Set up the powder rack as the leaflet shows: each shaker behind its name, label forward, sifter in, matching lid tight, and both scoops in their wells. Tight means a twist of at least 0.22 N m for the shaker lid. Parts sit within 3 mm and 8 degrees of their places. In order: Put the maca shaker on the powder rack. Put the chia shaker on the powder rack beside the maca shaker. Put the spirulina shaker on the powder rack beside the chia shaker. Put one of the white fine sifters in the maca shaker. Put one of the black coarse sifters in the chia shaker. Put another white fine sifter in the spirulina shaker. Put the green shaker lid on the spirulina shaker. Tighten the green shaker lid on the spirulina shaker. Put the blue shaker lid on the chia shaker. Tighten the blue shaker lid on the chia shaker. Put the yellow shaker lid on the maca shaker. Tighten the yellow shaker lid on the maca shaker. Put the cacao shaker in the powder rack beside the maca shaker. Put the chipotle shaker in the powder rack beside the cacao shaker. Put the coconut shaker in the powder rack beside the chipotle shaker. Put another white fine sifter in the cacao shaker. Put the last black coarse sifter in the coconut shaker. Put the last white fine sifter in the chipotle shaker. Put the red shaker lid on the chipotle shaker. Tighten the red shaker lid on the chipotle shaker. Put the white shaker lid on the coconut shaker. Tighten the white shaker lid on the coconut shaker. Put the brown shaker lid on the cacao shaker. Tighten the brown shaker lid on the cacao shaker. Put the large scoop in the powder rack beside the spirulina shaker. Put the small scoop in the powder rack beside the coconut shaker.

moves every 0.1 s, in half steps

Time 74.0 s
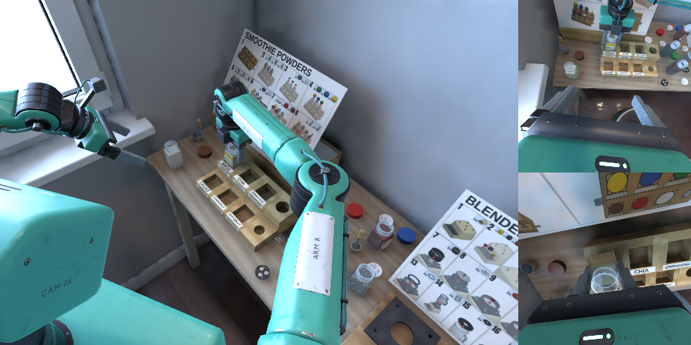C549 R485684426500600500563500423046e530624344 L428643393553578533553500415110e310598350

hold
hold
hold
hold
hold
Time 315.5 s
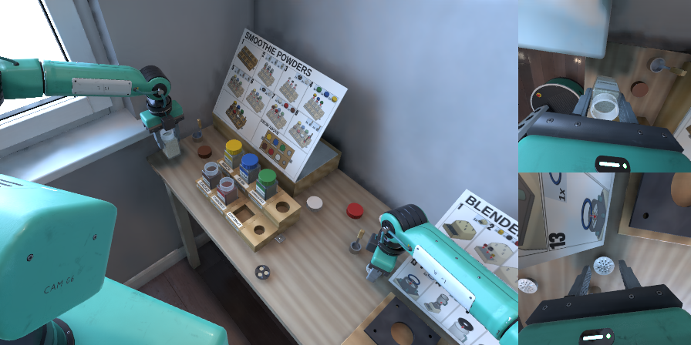C549 R579704344499600500449499414053e606623258 L433680437500600500579500561046e361595387

L497416488500492500500
L509418481500484500500e501458489
L521430473500474500500
L530458466500468500500
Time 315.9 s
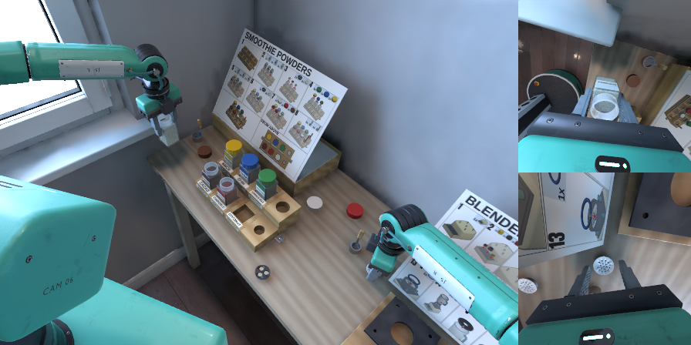C549 R579704343499600500449499414053e606623258 L437664433501600500569499572046e360586384

L535484461500466500500
L537496460500466500500
L538496458500464500500
L538498458500464500500
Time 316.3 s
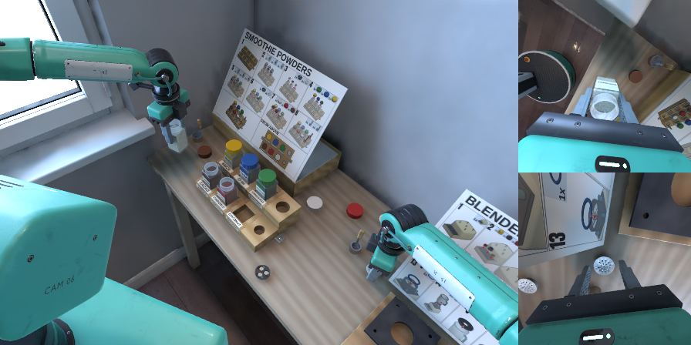C549 R579704344499600500449499414053e606623258 L444664425500600500550500586046e364582384

L538500458500464500500e530484504
L538500458500464500500
L537498460499464498500
L536500458499464498500
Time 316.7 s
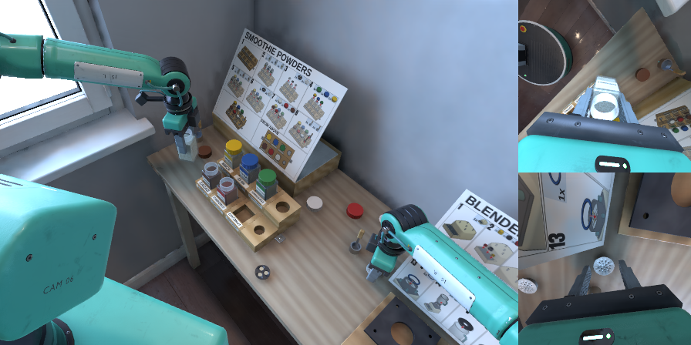C549 R579704343499600500449499414053e606623258 L454664415500600500521500598046e370579385

L537496460500464500500
L537496460500464500500e539482499
L538496458500466500500
L537496456500464500500
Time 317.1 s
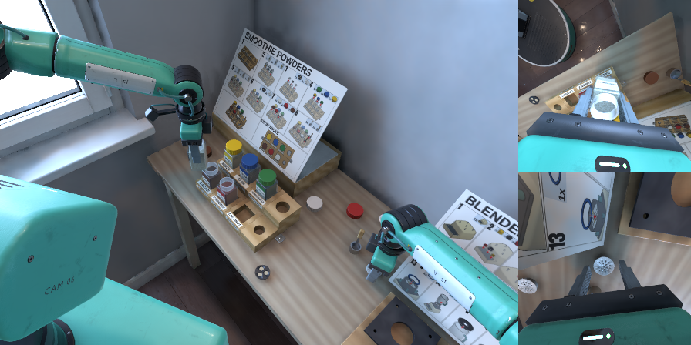C549 R579704343499600500449499414053e606623258 L463664406500600500493500600046e377575384

L536496458499464498500
L537496460499464498500
L536494458500464500500
L538496458500464500500e548480494
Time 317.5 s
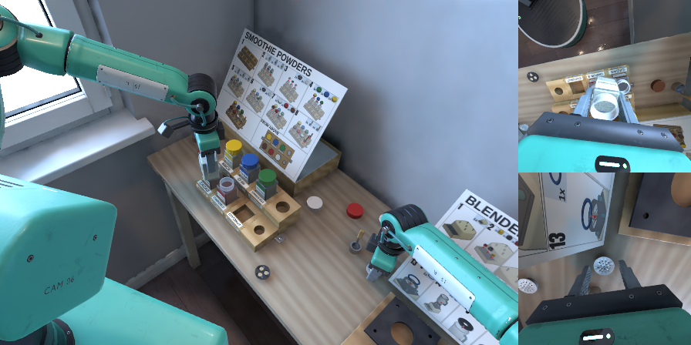C549 R579704344499600500449499414053e606623258 L471663398500600500466500594046e385571384

L540498457499464498500
L546500458500466500500
L556504455500468500500
L561508458500474500500
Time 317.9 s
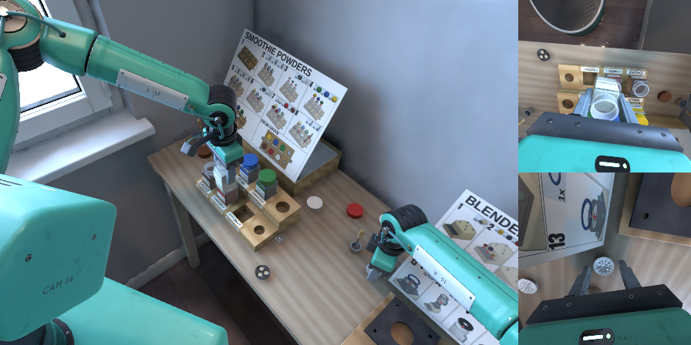C549 R579704343499600500449499414053e606623258 L481664389500600500445500583046e398568382

L560516462499482498500
L548532472499488498500
L529548483500494500500e551524502
L513552494
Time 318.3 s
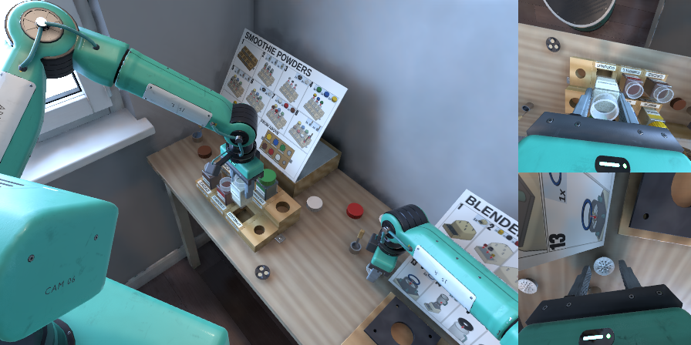C549 R579704344499600500449499414053e606623258 L492673383500600500437500577046e410571381

L501548498
L498542499
L498536499
L498528499
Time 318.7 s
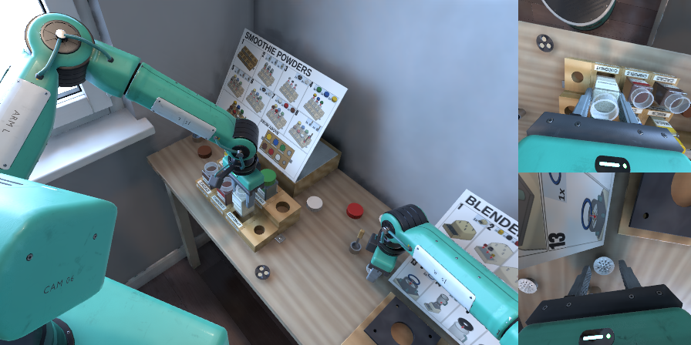C549 R579704343499600500449499414053e606623258 L493682383500600500437500578046e414576383

L498520499
L498514499
L498508499
hold
